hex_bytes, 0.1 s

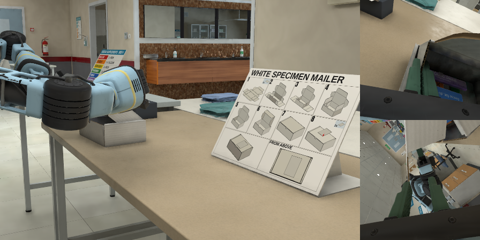R -239 140 1319, -54 19 82, -28 88 -39, 29. L -338 211 1559, 76 35 55, 62 -11 -78, 2. Base. Camera 331, 0 17 98, 100 0 0

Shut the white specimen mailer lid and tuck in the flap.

8197D581D86A767866BBC800800800800800800FB9800800800
